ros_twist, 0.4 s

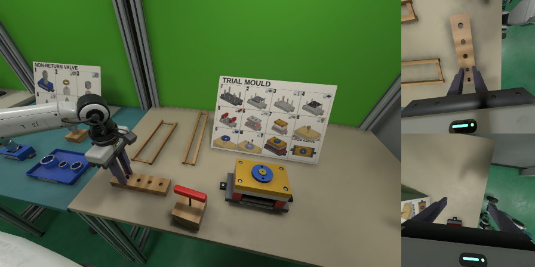R 481 -341 224, 0 0 -100, -99 -16 0, 128. L 360 391 44, -1 0 -100, -98 -18 1, 26. Base. Camera 149 32 506, 71 29 -64, 38 -93 0

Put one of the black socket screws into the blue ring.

right_twist: {linear: {x: 0.000, y: 0.000, z: 0.000}, angular: {x: 0.00, y: 0.00, z: 0.00}}
right_gripper: {position: 0.128}
left_twist: {linear: {x: 0.001, y: -0.002, z: -0.001}, angular: {x: -0.01, y: -0.02, z: 0.00}}
left_gripper: {position: 0.000}
cmd_vel: {linear: {x: 0.000, y: 0.000}, angular: {z: 0.000}}
